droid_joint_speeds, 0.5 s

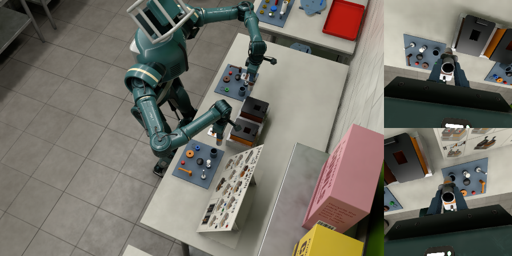R joints 89 52 -86 112 -90 93 60, 423 -210 226, 0 0 -100, 0 -100 0, 28. L joints 87 39 -80 102 -90 99 63, 454 152 251, 0 0 -100, 0 -100 0, 28. Torso joints 446. Base. Camera 664 -1018 1679, -22 46 -86, 91 41 -2

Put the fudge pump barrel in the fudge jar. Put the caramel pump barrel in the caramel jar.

[0.08, -0.31, 0.05, -0.36, 0.05, 0.08, -0.04, 1.00, 0.03, -0.54, -0.05, -0.69, -0.08, -0.03, -0.15, 1.00, 0.000, 0.000, 0.000, 0.000]
